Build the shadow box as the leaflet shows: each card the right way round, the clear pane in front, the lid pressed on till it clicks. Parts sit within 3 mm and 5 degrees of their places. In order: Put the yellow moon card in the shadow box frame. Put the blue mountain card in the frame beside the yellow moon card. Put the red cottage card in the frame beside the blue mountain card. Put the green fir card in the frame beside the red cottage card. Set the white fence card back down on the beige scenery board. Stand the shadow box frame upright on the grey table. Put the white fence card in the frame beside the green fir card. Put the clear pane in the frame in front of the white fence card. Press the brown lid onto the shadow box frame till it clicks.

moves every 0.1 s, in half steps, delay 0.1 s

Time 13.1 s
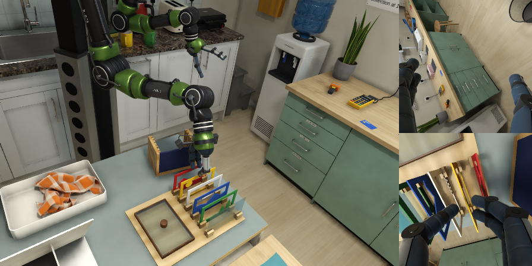C538 R523662410499600500462500593018t500482645i512517646m488517646e442614469 L535636553573561470444579524126t500575645i512426647m488426647e427610598

R498500502500500498500
hold
hold
hold
R494516498
R492532496500498500500
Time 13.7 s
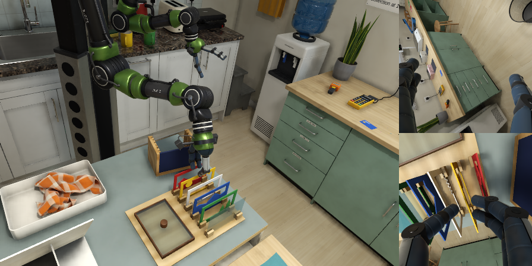C538 R523662410500600500462500592018t500482645i512517646m488517646e441614469 L535636553573561470444579524126t500575645i512426647m488426647e427610598

R490544496
R494542498
R496528500500500500500
hold
hold
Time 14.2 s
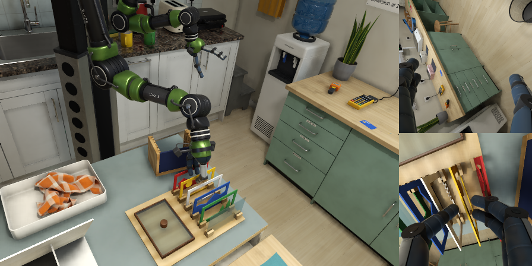C538 R521669409500600500461500592018t500482645i512517646m488517646e440614470 L535636553573561470444579524126t500575645i512426647m488426647e427610598

hold
hold
hold
Rt500511499i500488498m500495500
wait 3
Rt500502500i500497499
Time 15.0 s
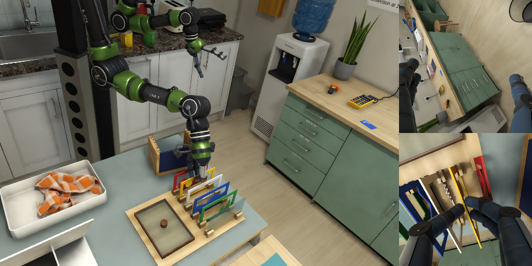C538 R521670409500600500461500592001t500491645i512507645m488513646e440614470 L535636553573561470444579524126t500575645i512426647m488426647e427610598

Rt500503500i500495498m500498500
Rt500504500i500494498m500497500
Ri500492498m500496501
Rt500505498i500491497m500496500
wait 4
R500502500
hold
hold
hold
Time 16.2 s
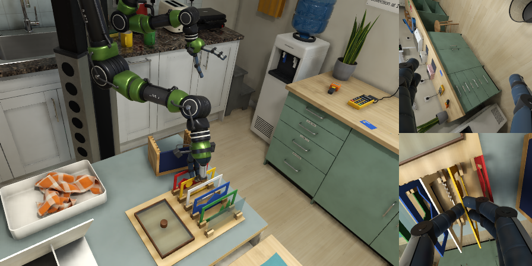C538 R522670409500600500461500592000t500491646i512504645m488511648e441614469 L535636553573561470444579523126t500575645i512426647m488426647e427610598

R498482500
R496460498
R494432496
R490410498498500500500
R482392506498502502500
R476384514498504502500
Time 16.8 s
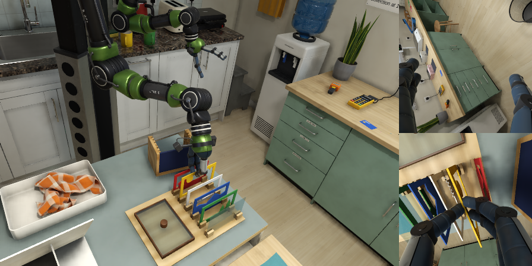C538 R521661409500600500461500592000t500491646i512504645m488511648e441614469 L535636553573561470444579524126t500575645i512426647m488426647e427610598

R472392520498506502500
R470410522500510502500
R464424532502514500500
R458432544504516498500
R458444548504514496500
